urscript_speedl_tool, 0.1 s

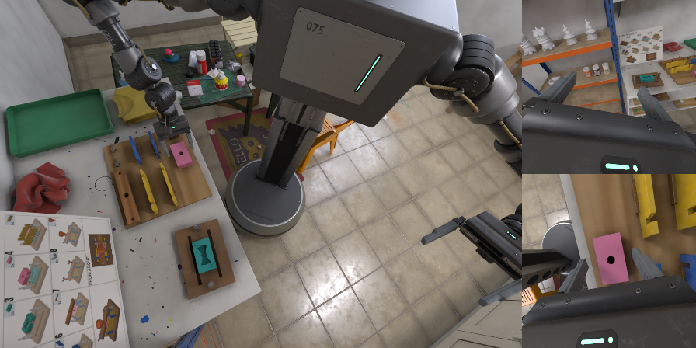R -197 794 468, 17 92 -35, -89 0 -45, 80. L 421 410 34, -87 28 -40, -28 39 88, 110. Camera 862, 13 89 43, 99 -14 0

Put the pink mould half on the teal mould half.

speedl(in_tool([0.000, 0.000, 0.000, 0.00, 0.00, 0.00]), a=5) # right
rq_move(70) # right
speedl(in_tool([0.000, 0.000, 0.000, 0.00, 0.00, 0.00]), a=5) # left
rq_move(0) # left
